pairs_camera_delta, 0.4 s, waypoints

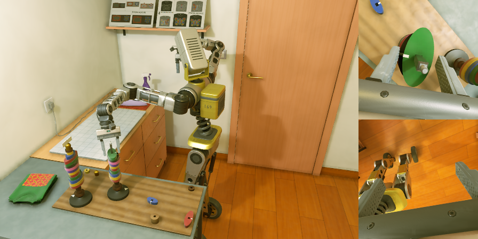R 17 -368 2042, 2 88 47, 41 -44 80, 110. L -330 159 1372, 14 98 12, -95 17 -28, 57. Base. Camera 1894, -2 -88 -47

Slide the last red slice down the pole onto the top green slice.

L: position x=+2 y=-19 z=-11 rotation rx=+0.4 ry=+0.3 rz=+0.5 | base forward=+0 left=+0 turn_left=+0.0
